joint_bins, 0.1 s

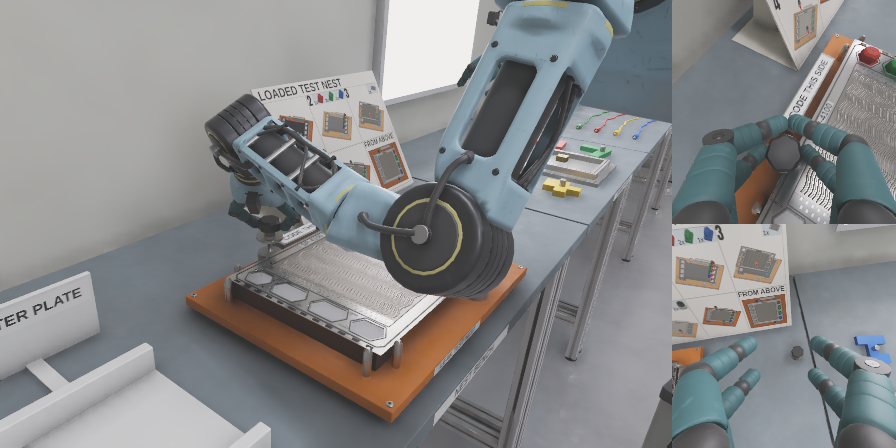R joints 23 53 -26 127 37 -79 129, 520 -238 273, 64 6 -76, 10 -99 0, 50, tips 19 -33 131, 19 33 131, -19 33 131, -19 -33 131. L joints -7 26 12 105 58 -75 40, 472 297 119, 46 -46 -76, -71 -71 0, 0, tips 19 11 126, 19 -4 124, -19 -24 131, -19 24 131. Torso joints 860. Base. Camera -183 688 449, 71 -57 -41, -61 -79 4

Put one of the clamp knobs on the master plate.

128 128 128 128 128 128 128 114 128 128 128 128 128 128 128 128 128 128 128 128 128 128 128 127 128 129 127 0 128 128 128 128 128 128 128 128 128 128 128 128 128 128 128 128
